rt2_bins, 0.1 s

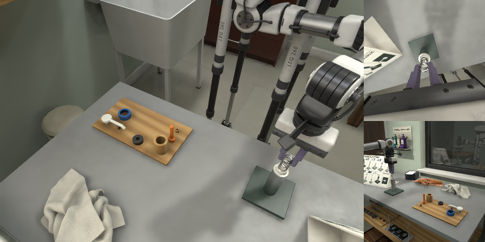R 629 311 178, 0 0 -100, 1 -100 0, 21. Base. Camera 1050 299 678, -54 -39 -75, -59 80 1

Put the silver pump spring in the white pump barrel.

0 128 128 126 128 128 128 214 128 128 128
